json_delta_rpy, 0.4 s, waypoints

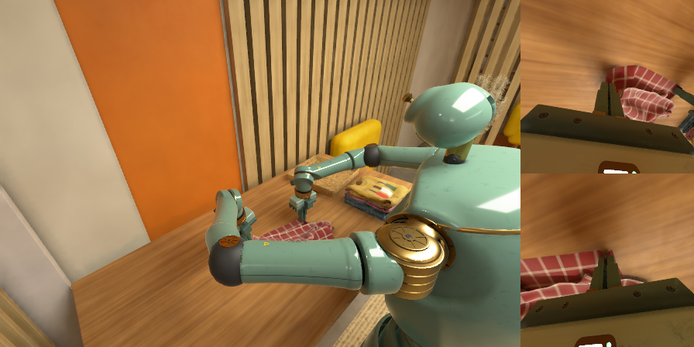R 548 -26 780, 1 0 -100, -12 -99 0, 4. L 570 253 835, 1 -27 -96, 0 -96 27, 2. Base. Camera 32 613 1477, 67 -55 -50, -66 -75 -6

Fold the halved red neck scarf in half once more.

{"right": {"position": {"x": -1.4, "y": -6.9, "z": 66.4}, "rotation": {"roll": -0.1, "pitch": -4.4, "yaw": 2.4}, "grip": 0.00}, "left": {"position": {"x": -7.5, "y": 2.1, "z": 27.8}, "rotation": {"roll": 2.8, "pitch": -4.2, "yaw": -0.1}, "grip": 0.00}, "base": {"forward": -0.1, "left": 0.5, "turn_left": 0.0}}
